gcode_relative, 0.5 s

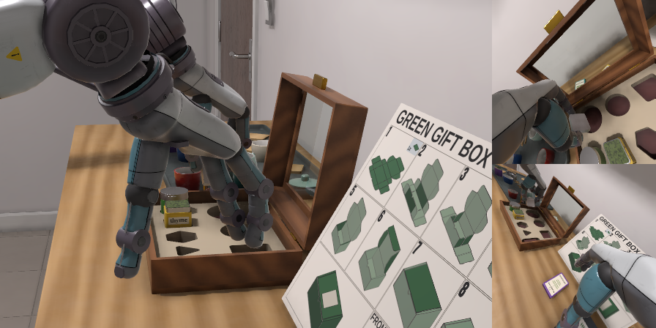R 647 -564 165, 0 0 -100, 85 53 0, 119, tips 21 -14 152, 30 130 154, 6 130 155. L 737 -69 117, -7 17 -98, -99 -16 5, 22, tips 22 -29 153, 22 -88 154, 9 -56 79. Base. Camera 582 -1235 423, 17 95 -26, 98 -17 1

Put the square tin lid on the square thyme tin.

T2 G91 G1 X-19.3 Y-8.7 Z-2.1 A-16.3 B-2.3 C-1.8 S6.7
